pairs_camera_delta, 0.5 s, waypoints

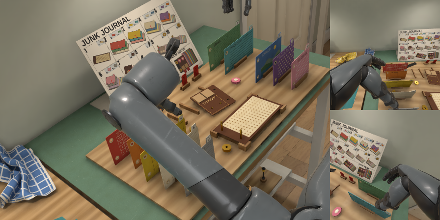R 252 -353 1346, -6 94 35, -75 -27 60, 61, tips 17 8 124, 27 84 125, 6 87 125, -16 86 121. L -28 -3 840, 41 37 83, 88 8 -47, 96, tips 17 13 122, 29 -106 123, 6 -107 125, -18 -107 121. Base. Camera 1581, -14 -78 -61

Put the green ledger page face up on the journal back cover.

R: position x=+7 y=-10 z=+66 rotation rx=-5.3 ry=+0.9 rz=+5.2 grip=-20 thumb thumb_x=+0 thumb_y=+11 thumb_z=+0 index index_x=+0 index_y=-9 index_z=+0 middle middle_x=+0 middle_y=-12 middle_z=+0 ring ring_x=+0 ring_y=-10 ring_z=+0 | L: position x=-23 y=+3 z=-16 rotation rx=+4.6 ry=+0.7 rz=-4.2 | base forward=+0 left=+0 turn_left=+0.0
